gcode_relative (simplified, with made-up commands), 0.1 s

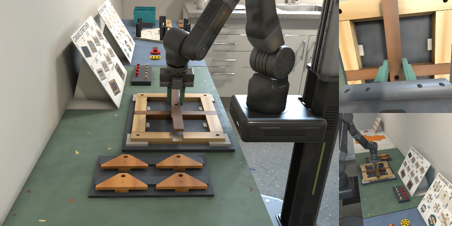R 406 92 911, 1 -21 -98, -100 0 0, 29. Base. Camera 468 1238 1396, -3 -91 -42, -100 3 2

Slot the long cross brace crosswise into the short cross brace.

G91 G1 X0.0 Y0.0 Z0.0 A0.0 B0.0 C0.0 S19.3
